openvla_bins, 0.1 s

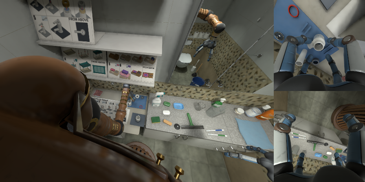R 617 417 493, 0 59 81, -84 -44 32, 195, tips 0 -110 179, 109 0 179, 0 109 179, -109 0 179. L -103 120 1164, 0 59 81, -17 80 -58, 78, tips 0 49 178, 49 0 179, 0 -49 179, -49 0 179. Base. Head 33 54. Camera 1123, 0 -59 -81

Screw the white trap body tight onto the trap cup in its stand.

128 128 128 128 128 128 255 128 128 128 128 128 128 128 128 128 128 128 128 128 129 130 128 128 128 99 128 126 128 126 128 128 128 130 128 130 128 128 128 128 128 128 128
